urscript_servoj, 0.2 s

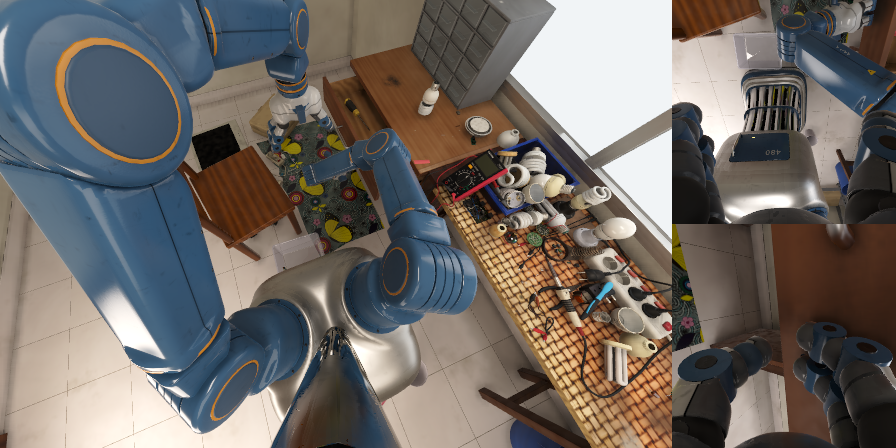R joints 26 94 30 74 -133 92 163, 539 -287 14, 24 -81 -53, -13 -57 81, 16, tips 0 -20 116, 15 18 117, -15 19 118. L joints -47 42 -15 87 -7 64 128, 439 -89 387, 0 0 -100, 0 -100 0, 115, tips 0 72 116, 15 -71 117, -15 -71 117. Torso joints 119. Camera 33 -20 812, 34 -13 -93, -36 -93 0
servoj([0.4541, 1.6446, 0.5190, 1.2970, -2.3255, 1.6081, 2.8438]) # right
rq_move(219) # right
set_thumb([0.000, -0.020, 0.116]) # right
set_index([0.015, 0.018, 0.117]) # right
set_middle([-0.015, 0.019, 0.118]) # right
servoj([-0.8153, 0.7308, -0.2623, 1.5184, -0.1257, 1.1142, 2.2374]) # left
rq_move(0) # left
set_thumb([0.000, 0.072, 0.116]) # left
set_index([0.015, -0.071, 0.117]) # left
set_middle([-0.015, -0.071, 0.117]) # left
set_torso([0.119])

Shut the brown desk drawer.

servoj([0.4865, 1.6211, 0.5103, 1.3098, -2.3360, 1.5806, 2.8304]) # right
rq_move(218) # right
set_thumb([0.000, -0.021, 0.117]) # right
set_index([0.016, 0.019, 0.118]) # right
servoj([-0.8162, 0.7333, -0.2621, 1.5130, -0.1255, 1.1184, 2.2384]) # left
